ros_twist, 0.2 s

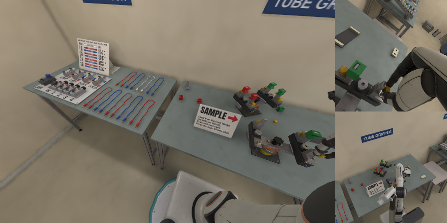R 403 -344 189, 0 1 -100, -1 -100 -1, 3, tips 22 48 176, 23 81 178, 9 64 90, -15 60 80, -31 59 73. Base. Camera 13 185 643, 61 25 -76, 38 -93 0

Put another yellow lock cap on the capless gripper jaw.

twist: {linear: {x: 0.001, y: 0.001, z: -0.014}, angular: {x: 0.00, y: 0.00, z: 0.00}}
gripper: {position: 0.000}
thumb: {thumb_x: 0.000, thumb_y: 0.000, thumb_z: 0.000}
index: {index_x: 0.000, index_y: 0.000, index_z: 0.000}
middle: {middle_x: 0.000, middle_y: 0.000, middle_z: 0.000}
ring: {ring_x: 0.000, ring_y: 0.000, ring_z: 0.000}
little: {little_x: 0.000, little_y: 0.000, little_z: 0.000}
cmd_vel: {linear: {x: 0.000, y: 0.000}, angular: {z: 0.00}}
